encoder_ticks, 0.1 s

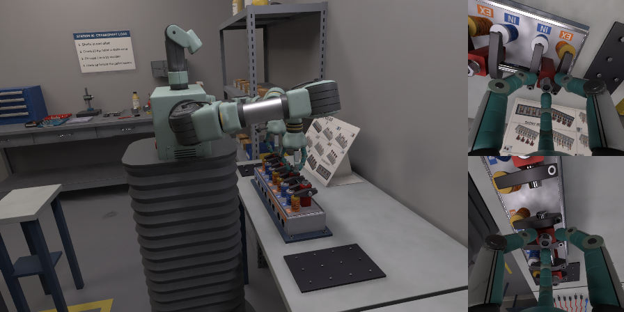R joints 101 21 -106 113 -112 90 -76, 425 -52 180, 0 0 -100, 76 -66 1, 31, tips 0 -24 146, 21 12 147, -20 11 147. L joints 72 39 -68 120 -147 134 163, 423 170 180, 0 0 -100, -70 71 0, 31, tips 0 23 147, 21 -12 147, -21 -12 147. Torso joints 463. Base. Camera 34 -1056 625, 15 93 -34, 98 -18 -6
3199,2286,841,3331,777,3067,1187,31,0,-24,146,21,12,147,-20,11,147,2871,2493,1272,3415,379,3572,3897,31,0,23,147,21,-12,147,-21,-12,147,463,0,0,2048

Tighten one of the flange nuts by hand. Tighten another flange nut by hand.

3227,2280,804,3331,813,3020,815,31,0,-23,146,21,12,147,-20,11,147,2870,2493,1272,3414,378,3570,3897,32,0,24,147,20,-12,147,-21,-12,146,463,0,0,2048
